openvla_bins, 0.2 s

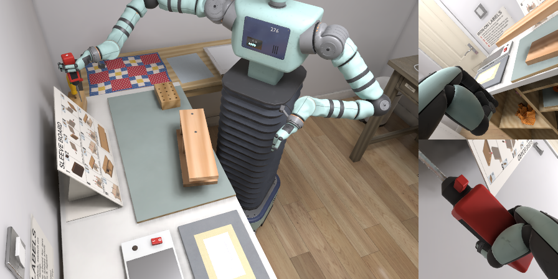R -578 -292 1278, -100 3 -4, 5 66 -75, 6, tips 17 33 100, 18 54 102, 3 49 101. L 245 38 1244, -33 81 48, 52 -27 81, 0, tips 18 -37 68, 14 -41 105, 5 -37 62. Base. Camera 1867, 5 -71 -70

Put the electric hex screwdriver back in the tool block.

117 136 131 128 130 130 0 127 127 128 128 128 128 128 128 128 128 128 128 128 128 128 0 128 128 128 128 128 128 128 128 128 128 128 128
